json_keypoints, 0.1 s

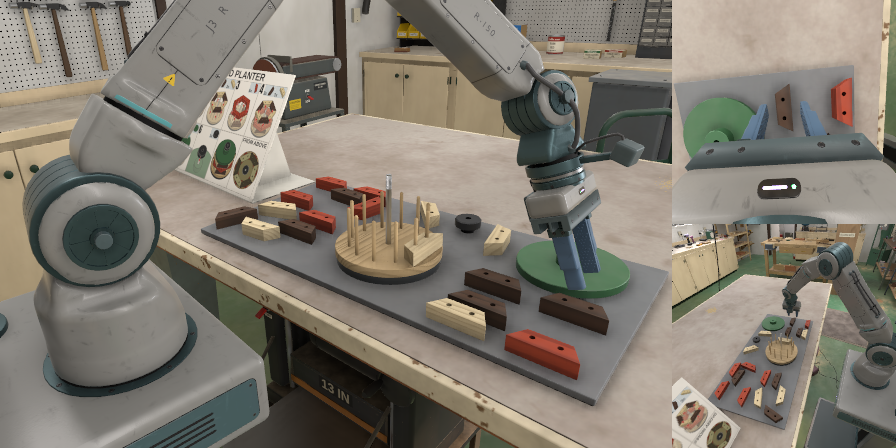R 557 -289 86, 4 -38 -93, -99 -13 1, 46. Base. Camera -54 -531 426, 58 70 -41, 76 -65 -4
{"arm": {"points": [551.5, -243.4, 197.2, 589.5, -284.3, 86.0, 524.2, -292.9, 86.4]}, "base": [0.0, 0.0, 0.000]}

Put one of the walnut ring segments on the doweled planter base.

{"arm": {"points": [550.9, -238.9, 174.8, 589.3, -280.6, 64.0, 524.0, -289.2, 64.1]}}
